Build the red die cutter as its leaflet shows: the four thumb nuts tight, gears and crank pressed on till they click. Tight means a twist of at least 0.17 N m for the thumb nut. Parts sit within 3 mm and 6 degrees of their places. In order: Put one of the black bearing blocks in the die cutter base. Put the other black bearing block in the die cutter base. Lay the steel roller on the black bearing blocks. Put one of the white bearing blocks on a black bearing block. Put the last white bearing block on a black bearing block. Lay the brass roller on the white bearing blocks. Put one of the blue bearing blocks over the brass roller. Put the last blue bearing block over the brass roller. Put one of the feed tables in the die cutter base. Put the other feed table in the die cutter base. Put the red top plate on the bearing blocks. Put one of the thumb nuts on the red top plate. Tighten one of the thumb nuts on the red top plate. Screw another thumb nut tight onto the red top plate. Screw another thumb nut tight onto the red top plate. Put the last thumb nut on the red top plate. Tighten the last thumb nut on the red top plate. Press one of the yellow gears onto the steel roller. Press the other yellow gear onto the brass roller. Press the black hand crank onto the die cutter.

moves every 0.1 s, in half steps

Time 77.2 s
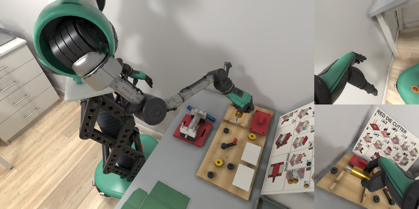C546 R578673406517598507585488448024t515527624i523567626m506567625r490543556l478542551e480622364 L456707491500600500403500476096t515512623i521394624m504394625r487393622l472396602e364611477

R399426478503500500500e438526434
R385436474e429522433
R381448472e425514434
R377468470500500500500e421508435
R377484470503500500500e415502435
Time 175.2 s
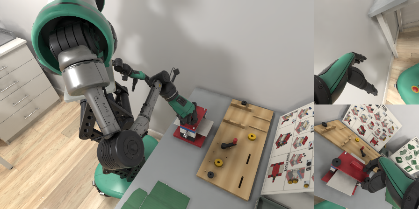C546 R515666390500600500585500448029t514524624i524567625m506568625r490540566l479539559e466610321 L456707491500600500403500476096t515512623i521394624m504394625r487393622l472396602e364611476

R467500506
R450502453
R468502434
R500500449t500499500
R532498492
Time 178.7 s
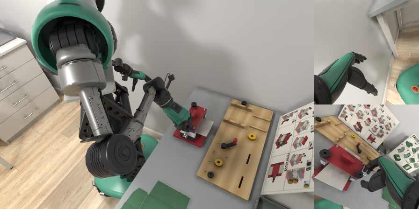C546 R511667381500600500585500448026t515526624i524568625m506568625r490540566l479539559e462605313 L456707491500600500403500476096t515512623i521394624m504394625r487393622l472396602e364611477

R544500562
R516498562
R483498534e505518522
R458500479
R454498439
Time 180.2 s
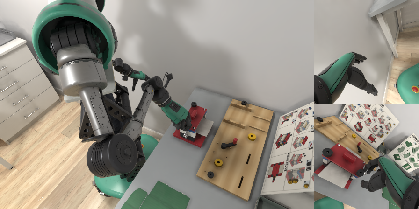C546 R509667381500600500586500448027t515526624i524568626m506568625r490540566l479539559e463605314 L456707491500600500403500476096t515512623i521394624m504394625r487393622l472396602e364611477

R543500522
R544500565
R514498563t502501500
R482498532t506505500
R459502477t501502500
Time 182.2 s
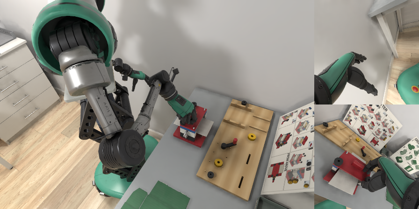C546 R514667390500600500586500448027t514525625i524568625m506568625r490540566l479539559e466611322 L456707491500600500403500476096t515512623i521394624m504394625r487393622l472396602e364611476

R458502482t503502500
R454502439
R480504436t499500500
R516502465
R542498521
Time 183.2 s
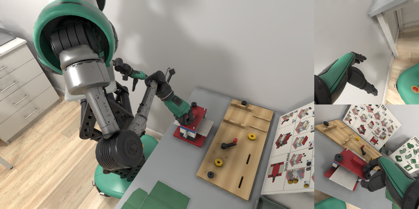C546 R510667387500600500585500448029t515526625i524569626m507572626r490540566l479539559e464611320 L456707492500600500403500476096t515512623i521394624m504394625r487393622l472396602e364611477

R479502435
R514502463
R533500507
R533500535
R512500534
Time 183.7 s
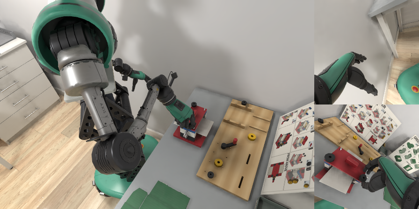C546 R513667385499600500585500448029t510523625i524568625m506568625r490540566l479539559e464607316 L456707491500600500403500476096t515512623i521394624m504394625r487393622l472396602e364611476

R494498518
Rt506504499
Rt501502500
Rt499500500
hold
R498500501500496500500t500497500i500502500m500502500
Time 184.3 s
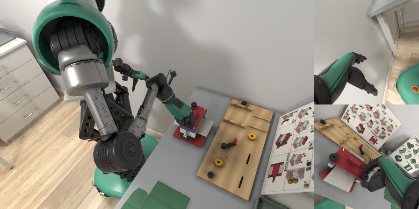C546 R512667386500600500585500448026t515526625i524568625m506568625r490540566l479539559e464609318 L456707491500600500403500476096t515512623i521394624m504394625r487393622l472396602e364611477

R500500500500476500500t500496500i500504500m500504500
R500500500500454500500
R500498500500434500500
R500498500502422499500
R498498501503418500500
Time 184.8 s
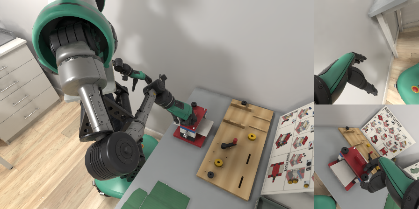C546 R512667386501600500600499492034t515522625i524571625m506572625r490540566l479539559e465596308 L456707491500600500403500476096t515512623i521394624m504394625r487393622l472396602e364611477

R498500501501420502500
R501498502500428500500
R501498502503442500500
R501500502503466500500
hold
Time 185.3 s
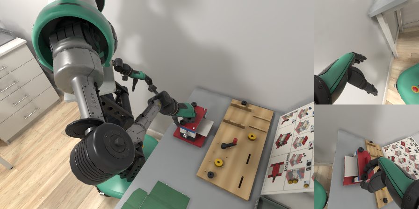C546 R512667386500600500588499547033t515522625i524571625m506570625r490540566l478539559e466581302 L456707491500600500403500476096t515512623i521394624m504394625r487393622l472396602e364611477

hold
R498502501
Rt500504500i500497500m500498501
Rt500507500i500495500m500496500
R500502500501500502500i500495500m500495500
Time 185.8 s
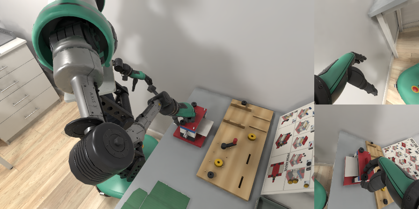C546 R512667387500600501588499548028t515526625i524569625m506568625r490540566l478539559e466581301 L456707491500600500403500476096t515512623i521394624m504394625r487393622l472396602e364611477

Rt500506500i500495500m500495500
R502500499498500501500t500500499i500495500m500495500
R503500500497500500500i500495500m500495500
Ri500495500m500495500
Ri500495500m500495500
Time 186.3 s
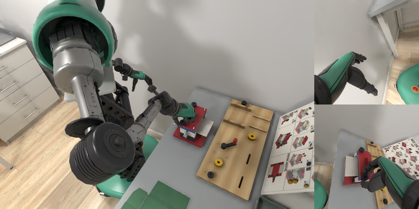C546 R512667387500600500588500548020t515525624i524561626m506560626r490540566l479539559e466581302 L456707491500600500403500476096t515512623i521394624m504394625r487393622l472396602e364611477

Ri500494500m500500499
Rt501508499i499496499m500497498
R497500500500502500500t502524493i498490496m500489495r500500497l500501498
R499500498500514500500t503531489i497487494m499486494l501500497
R500500500500526500500i497486494r500500497l501501497
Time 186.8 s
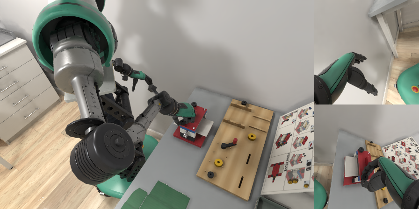C546 R512667387500600500590500544016t515528624i524558626m506559625r490540564l479539557e466582302 L456707491500600500403500476096t515512623i521394624m504394625r487393622l472396602e364611477

R500500500500536500500t503529489i497485494m499484493r500500497l501501498
R502498499500544500500r500500497l501500498e503530513
R500500497500544500500t505531489i497485494m499483492r500500497l500500498
R499500498500540500500t507534486i496484493m498480490r500500497l500500498
R500500497498526501500t509538483i496483492m498478488l500500498
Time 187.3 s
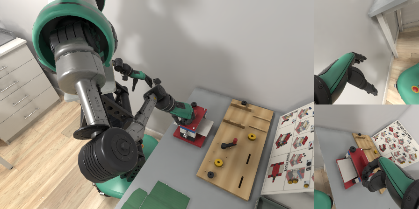C546 R512667387500600501600500509014t511529624i524557625m504559626r490540560l479540554e466590305 L456707491500600500403500476096t515512623i521394624m504394625r487393622l472396602e364611477

Rt510539481i496481491m501478488r500501497l500501498
Rt511539482
Rl500501499
R501500502500502500500
R500498503500514500500t510538481i490483491m501481489r499501499l500501499
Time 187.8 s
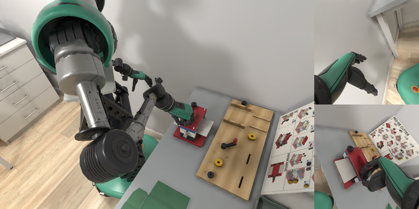C546 R512667386500600500600500504010t513530624i530554624m504556625r490541557l478541552e466592306 L456707491500600500403500476096t515512623i521394624m504394625r487393622l472396602e364611477

R500498503500528500500
R501500502500538500500i490482491r500502499
R501500502500540500500
R501498502500538500500
R500498500500534500500t514538482i493480490
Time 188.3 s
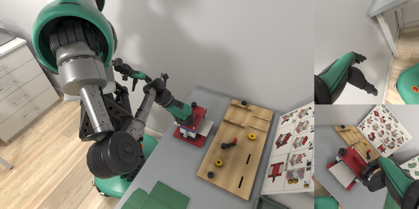C546 R512667386500600500596500472011t510531623i526556625m503558625r490543556l478542551e465601312 L456707491500600500403500476096t515512623i521394624m504394625r487393622l472396602e364611477

R500500500500520500500
hold
R500498500500502500500t514538481i493478489m501480488
hold
Rt511530488i494483492m501484491
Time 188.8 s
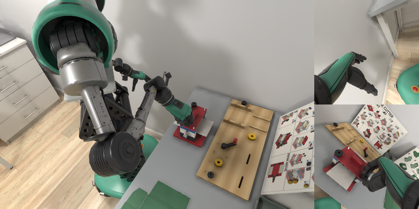C546 R512667386500600500593500464012t512530623i526556625m506558625r490543556l478542551e465604314 L456707491500600500403500476096t515512623i521394624m504394625r487393622l472396602e364611477

R501500502t503511497i497494497m499493497
Rt499500500i500500499m498499500
Rt499500500i501500500m498501500
Rt500499500i500501500m499502500
Rt501499500i500502500m499502500
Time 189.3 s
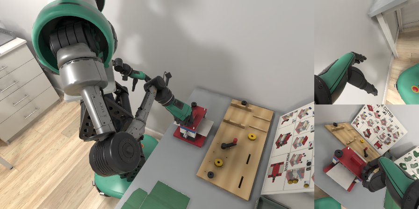C546 R512667386500600500593500464017t510528624i527559625m505560626r490543556l478542551e465604314 L456707491500600500403500476096t515512623i521394624m504394625r487393622l472396602e364611477

Rt502496500i500507500m499506500r500499501l500499501
Rt504491500i500514500m500512499r500499502
Rt503494500i498511500m501510499r500498506l501498505
Rt502498500i498505500m502505500r500499504l501499503
R500498500500496500500r500499507l501499506
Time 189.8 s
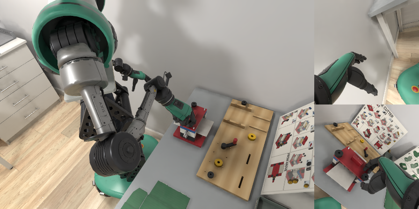C546 R512667386500600500593500464036t514520624i525572625m505572625r490541561l479540555e465604314 L456707491500600500403500476096t515512623i521394624m504394625r487393622l472396602e364611477

R500498500500472500500t501502500i499500500
R500500500500444500500i499500500r500499503
R498500501500422500500r500500501l500500502
R498500501500412500500l500500501
R498498501500416500500
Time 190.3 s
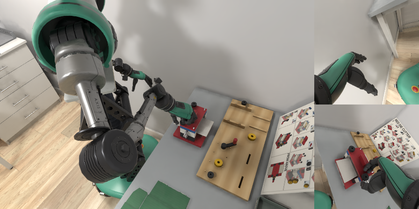C546 R512667387500600499599500516034t515522624i523571625m506572625r490540566l479539560e465590305 L456707491500600500403500476096t515512623i521394624m504394625r487393622l472396602e364611477

R498498501503430500500
R498500501503458500500
hold
hold
hold
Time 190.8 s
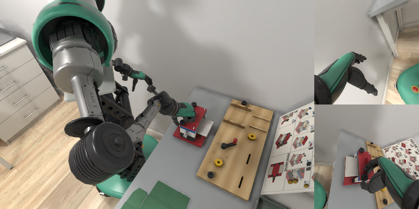C546 R512667387501600501588499548033t515522624i524571625m506570625r490540566l479539560e466581301 L456707491500600500403500476096t515512623i521394624m504394625r487393622l472396602e364611477

hold
hold
R503502500500500503500t500504500i500496500m501496500
hold
Ri500495500m500496500
Rt500503500i500495500m500495500
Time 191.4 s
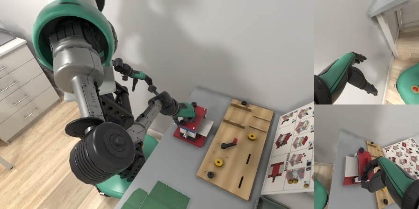C546 R512667387500600501588500548025t515526624i524566625m506566625r490540566l479539560e466581302 L456707491500600500403500476096t515512623i521394624m504394625r487393622l472396602e364611477

Ri500495500
Rt500498500i500495500m500495500
R500500500i500495500m500495500
Ri500495500m500495500
Ri500497500m500501500
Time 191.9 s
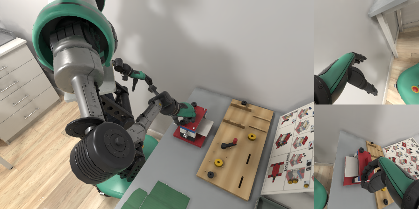C546 R512667387500600501588500548020t515524624i524560626m507560626r490540566l479539560e466581302 L456707491500600500403500476096t515512623i521394624m504394625r487393622l472396602e364611477

R497500500500502500500t502515497i499494498m499493497r500500499l500500499
R497500500500514500500t503530490i497487494m499486493r500500497l500500497
R500500500500526500500t503531489i497485493m499485492l501500497
R500500500500536500500t504526491i498487494m499487493r500500497
R500498500499544498500t505527490i498486495m499486493r500500497l501501498e501534514
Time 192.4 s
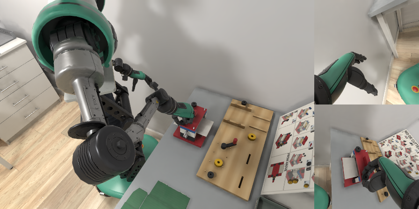C546 R512667387500600501596500528014t511529623i524558624m505560625r491540562l479539556e466585303 L456707491500600500403500476096t515512623i521394624m504394625r487393622l472396602e364611477

R502498499497546500500t508531488i497485494m500484492l500500498
R502500499500540500500t510534485i496484493m500481490r499500497l500500498
R500500497500524500500t512536483i496484492m499480489l500500498
Rr500501497l500501498
Rt514536483i495484492l500501498
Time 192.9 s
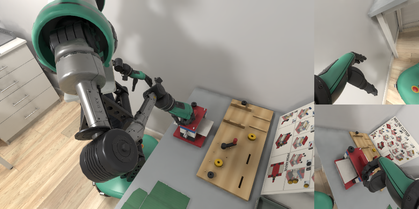C546 R512667387500600500600500505013t508530623i525556624m505560625r490541558l479540553e466592306 L456707491500600500403500476096t515512623i521394624m504394625r487393622l472396602e364611477

hold
Rt511527490i497487494m500485492
Rt504510498i500494498m500495498
Rt500500499i502499500m500501500r500500501l500500501
Rt500499500i501500500
Rt500499500i501501500m500502500
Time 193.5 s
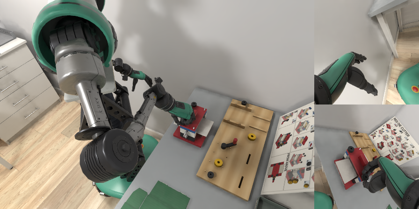C546 R512667387500600500600500505017t508527623i525559625m505561625r490541558l478541553e466592306 L456707491500600500403500476096t515512623i521394624m504394625r487393622l472396602e364611477

Rt500499500i501502500m500502500
Rt501496500i500507500m500506500r500500501l500499501
Rt504493501i499511500m500509500r500498503l500500502
Rt505496501m501507500r500498503l500500502
Rt504499501m501504500r500498503l500500502
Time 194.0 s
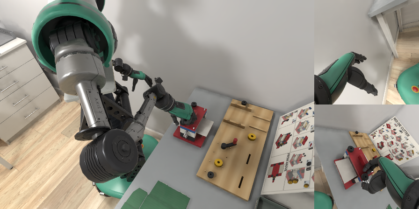C546 R512667386500600500600500505033t512521624i525569625m506570625r491539561l478541555e466592306 L456707491500600500403500476096t515512623i521394624m504394625r487393622l472396602e364611477

R498496501t503501500i499502500r500500502
R500486500r500500502l500500502
R502476496t501500500r499501504l501499504
R509474485
R516480472r500501501
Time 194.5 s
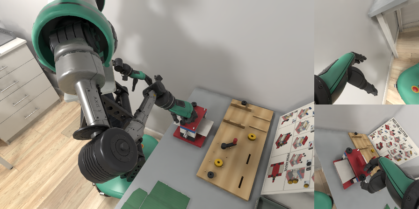C546 R513663385500600500600500505034t515522624i524571625m506571625r490539566l479539559e466588305 L456707491500600500403500476096t515512623i521394624m504394625r487393622l472396602e364611477

R526492449500498500500r500501500
R535502429500496500500
R545514411500496500500
R550526402500494500500
R552534398500494500500
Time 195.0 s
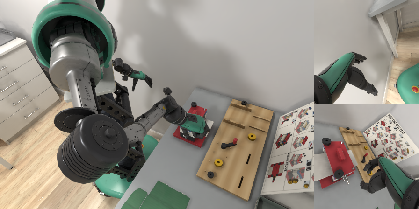C546 R522665365500600500600500509034t515522624i524571625m506571625r490540566l479539560e465570299 L456707491500600500403500476096t515512623i521394624m504394625r487393622l472396602e364611477

R552540398500496500500
R547544404500496500500
R541544417500496500500
R530544435
R522544454500498500500
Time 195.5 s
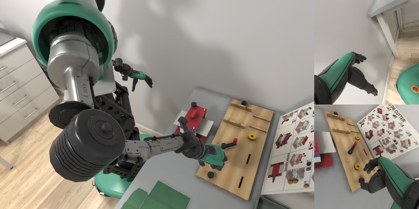C546 R534677341500600500599500512034t515522624i524571625m506571625r490540566l479539560e465568298 L456707491500600500403500476096t515512623i521394624m504394625r487393622l472396602e364611477

R513536474
R504528489
R500516497
hold
hold
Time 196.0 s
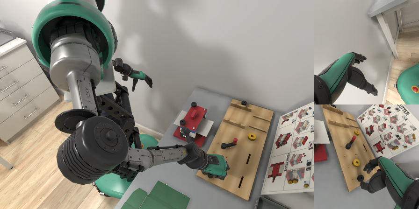C546 R535684337500600500599500513034t515522624i524571625m506571625r490540566l479539560e465573299 L456707491500600500403500476096t515512623i521394624m504394625r487393622l472396602e364611477

hold
hold
R498506501
R497514502
R497522502
R498524501500500497500
